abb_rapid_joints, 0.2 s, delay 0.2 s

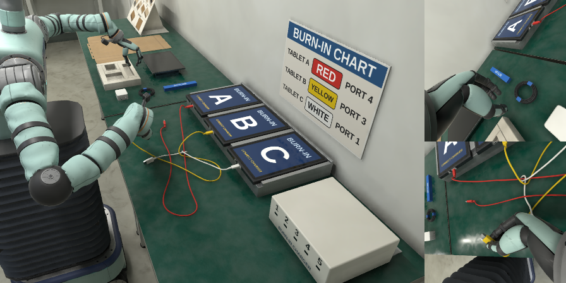R joints 11 66 -8 128 119 -79 113, 353 -184 99, -31 91 -27, 53 -7 -84, 2, tips 12 32 104, 15 47 105, 4 47 105. L joints 27 78 -13 136 83 -88 73, 437 277 133, 0 0 -100, -99 17 0, 20, tips 13 -23 104, 18 -55 105, 3 -56 105. Torso joints 193. Base. Camera 244 -1178 720, 30 76 -58, 93 -36 0
T_ROB_R: MoveAbsJ [11.1,65.9,-8.4,128.1,118.6,-78.8,113.1], vmax, fine, tool0;
T_ROB_R: g_MoveTo 2.1;
T_ROB_R: Set_thumb [11.8,32.5,104.2];
T_ROB_R: Set_index [15.3,47.0,105.4];
T_ROB_R: Set_middle [3.8,47.3,105.2];
T_ROB_L: MoveAbsJ [27.0,78.3,-13.0,135.7,82.6,-87.5,73.4], vmax, fine, tool0;
T_ROB_L: g_MoveTo 20.3;
T_ROB_L: Set_thumb [12.9,-22.6,104.5];
T_ROB_L: Set_index [18.2,-55.2,105.0];
T_ROB_L: Set_middle [3.0,-55.9,104.9];
Set_torso [192.9];
Set_base [0.0,0.0,0.0];

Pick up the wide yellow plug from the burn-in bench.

T_ROB_R: MoveAbsJ [8.1,68.1,-7.3,128.6,121.5,-74.0,122.4], vmax, fine, tool0;
T_ROB_R: g_MoveTo 0.0;
T_ROB_R: Set_thumb [14.0,57.3,92.6];
T_ROB_R: Set_index [16.7,29.2,97.2];
T_ROB_R: Set_middle [4.1,39.0,101.1];
T_ROB_L: g_MoveTo 20.7;
T_ROB_L: Set_thumb [12.9,-22.7,104.5];
T_ROB_L: Set_index [18.2,-55.7,105.0];
T_ROB_L: Set_middle [3.0,-55.7,104.9];
